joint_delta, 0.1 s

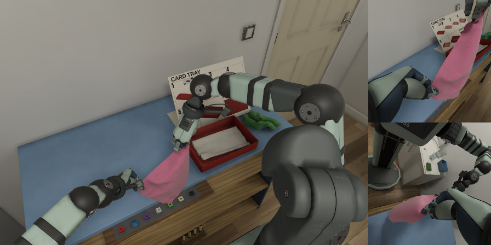R joints 157 4 17 92 -32 -62 -80, 450 -50 314, 25 -12 -96, -48 85 -23, 0, tips 8 46 102, 17 36 103, 4 59 105, -11 46 102. L joints 136 57 54 129 39 -2 -14, 439 121 205, -15 -48 -86, -98 18 7, 0, tips 12 -34 105, 17 -43 106, 3 -40 106, -11 -39 102. Torso joints 770. Base. Camera 8 190 911, 63 -33 -71, -46 -89 0

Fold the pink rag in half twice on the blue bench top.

R518507494550533548515500t505502500i500499500r500500500 L543464502500561483513500t501482493i499510497m501505497r500500500 T498 B500500500
